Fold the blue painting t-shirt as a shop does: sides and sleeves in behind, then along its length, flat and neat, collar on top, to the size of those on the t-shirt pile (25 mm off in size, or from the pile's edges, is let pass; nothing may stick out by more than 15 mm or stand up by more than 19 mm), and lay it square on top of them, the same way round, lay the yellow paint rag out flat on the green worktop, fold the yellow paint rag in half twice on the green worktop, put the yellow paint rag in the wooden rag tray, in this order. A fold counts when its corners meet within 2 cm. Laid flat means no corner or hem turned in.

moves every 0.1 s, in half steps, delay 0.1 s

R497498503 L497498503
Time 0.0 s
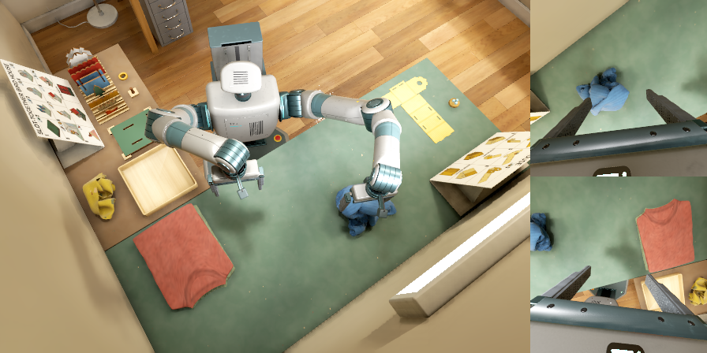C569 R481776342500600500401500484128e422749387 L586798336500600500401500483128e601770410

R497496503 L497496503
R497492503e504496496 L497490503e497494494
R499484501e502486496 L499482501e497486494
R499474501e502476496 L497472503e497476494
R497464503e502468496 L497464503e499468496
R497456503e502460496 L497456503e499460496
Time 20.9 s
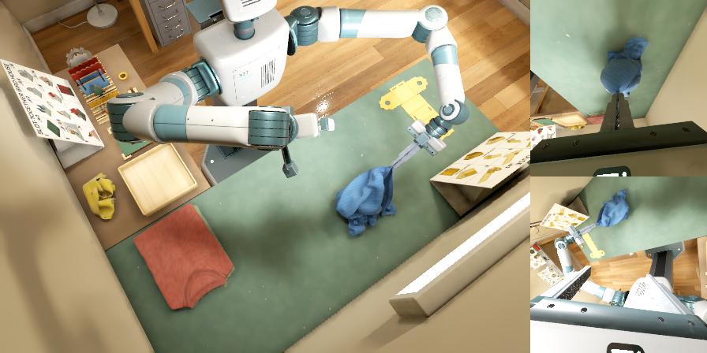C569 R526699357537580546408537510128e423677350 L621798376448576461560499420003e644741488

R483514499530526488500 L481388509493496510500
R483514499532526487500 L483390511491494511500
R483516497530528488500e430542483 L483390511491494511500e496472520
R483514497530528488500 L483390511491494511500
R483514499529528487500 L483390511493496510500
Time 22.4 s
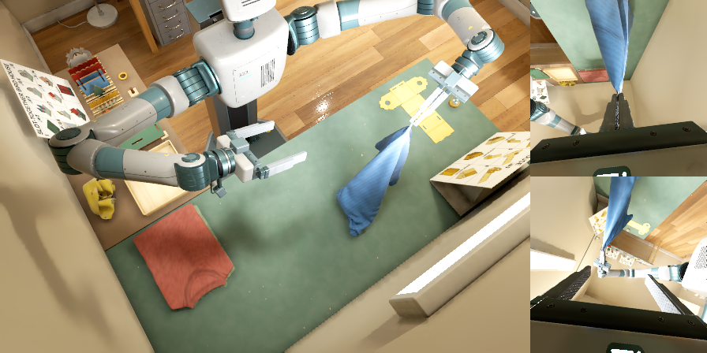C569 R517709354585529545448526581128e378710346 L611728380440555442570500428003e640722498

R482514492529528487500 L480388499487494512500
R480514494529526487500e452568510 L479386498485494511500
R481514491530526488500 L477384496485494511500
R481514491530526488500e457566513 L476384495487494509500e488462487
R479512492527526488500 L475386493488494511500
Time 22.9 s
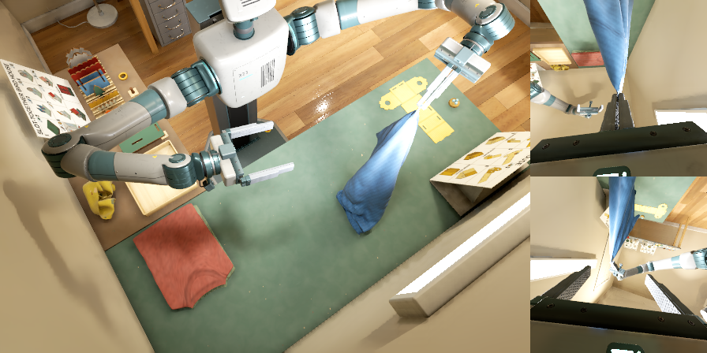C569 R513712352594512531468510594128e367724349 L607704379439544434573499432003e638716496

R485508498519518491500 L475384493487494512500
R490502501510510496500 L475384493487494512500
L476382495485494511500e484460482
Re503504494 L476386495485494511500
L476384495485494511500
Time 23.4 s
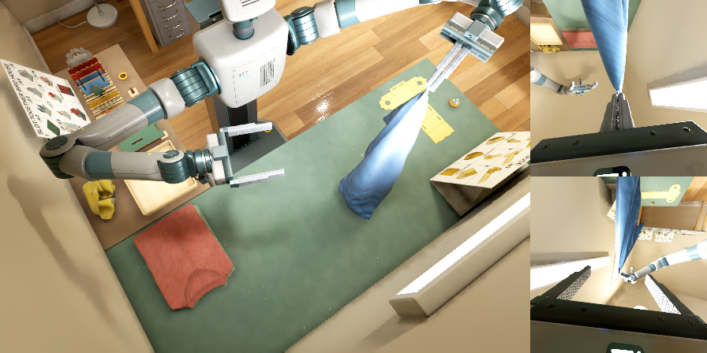C569 R511714351597505522478500598128e364729351 L602679377439534428576499435003e635707493

L476386495487494512500
L476384495485494511500
L476386495485494511500
L476386498485494511500e474458478
L476390498487494512500
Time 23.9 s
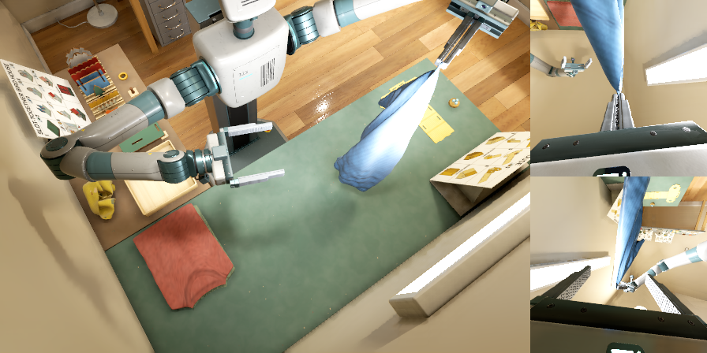C569 R511714351597505522478500598128e364729351 L597655376440522423579499438003e630698488

L477388499487494512500
L480392499487494512500
L484422501
L491460503493498504500
L497486503
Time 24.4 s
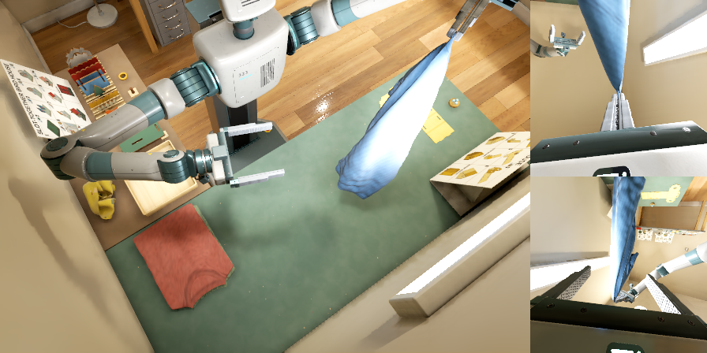C569 R511714351597505522478500598128e364729351 L593634375441511420581500441003e625690484

hold
hold
hold
L498498504
hold
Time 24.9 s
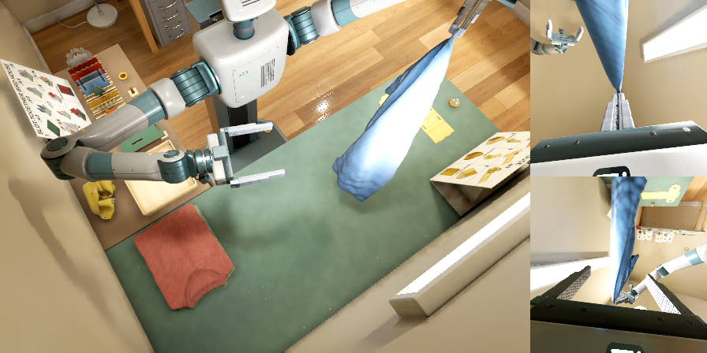C569 R511714351597505522478500598128e364729351 L593634375441510420581500441003e625691485

R498498504 L500500506
L500500508
R498498504
hold
hold
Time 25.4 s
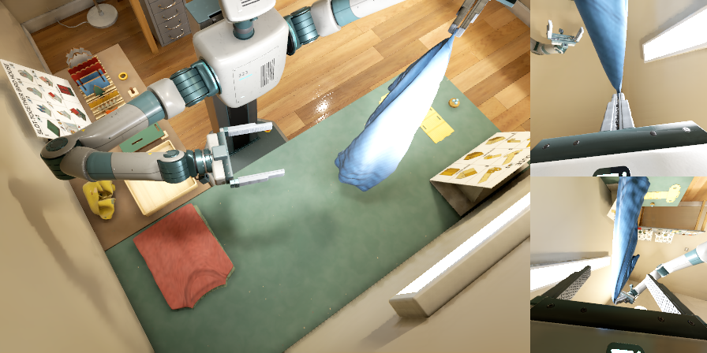C569 R511714351597505522478500598128e364730351 L593634375442510420581500441003e625691485

hold
hold
hold
hold
hold
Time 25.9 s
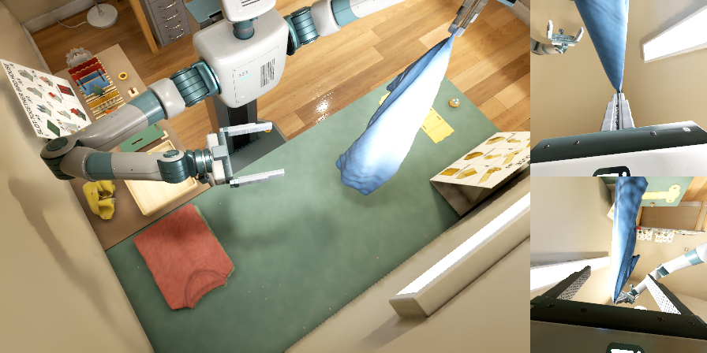C569 R511714351597505522478500598128e364730351 L593634375442510420581500441003e625691485

hold
hold
hold
hold
hold
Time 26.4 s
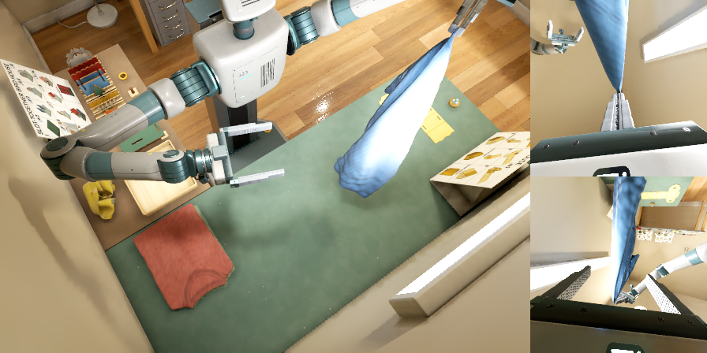C569 R511714351597505522478500598128e364730351 L593634375442510420581500441003e625691485

hold
hold
hold
hold
hold
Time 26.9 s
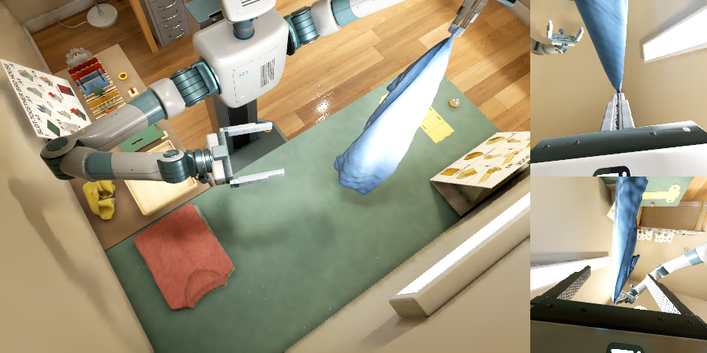C569 R511714351597505522478500598128e364730351 L593634375441510420581500441003e625691485

hold
hold
hold
hold
hold
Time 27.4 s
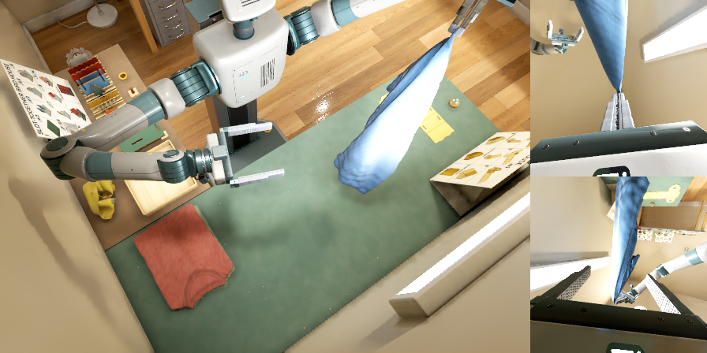C569 R511714351597505522478500598128e364730351 L593634375441510420581500441003e625691485

hold
hold
hold
hold
hold
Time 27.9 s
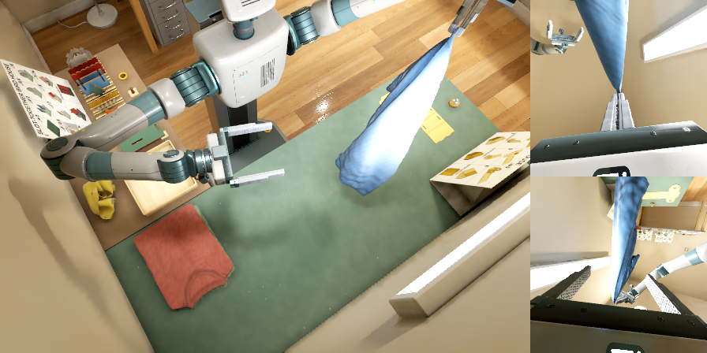C569 R511714351597505522478500598128e364730351 L593634375441510420581500441003e625691485

hold
hold
hold
hold
hold
hold
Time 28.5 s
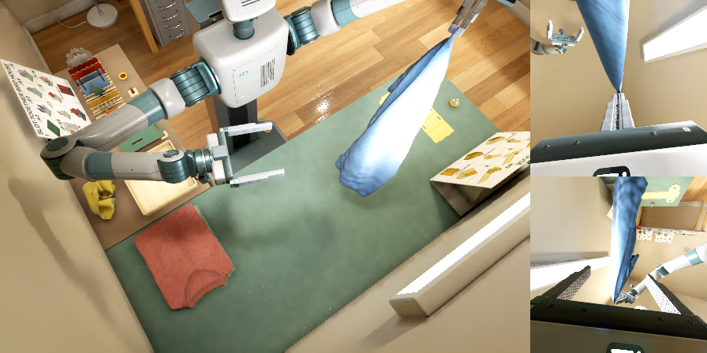C569 R511714351597505522478500598128e364730351 L593634375441510420581500441003e625691485

hold
hold
hold
hold
hold
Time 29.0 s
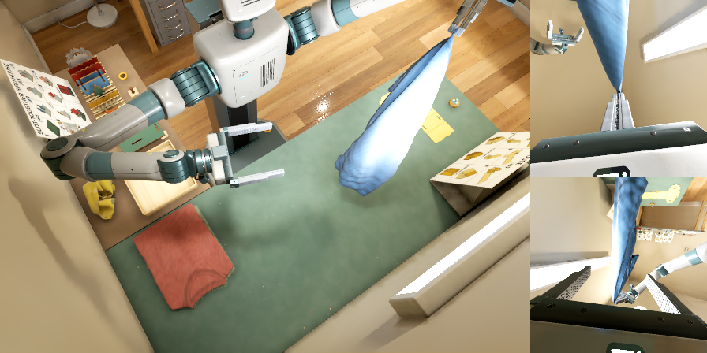C569 R511714351597505522478500598128e364730351 L593634375441510420581500441003e625691485

hold
hold
hold
hold
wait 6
R498496504500500497500 L501498501499486501500
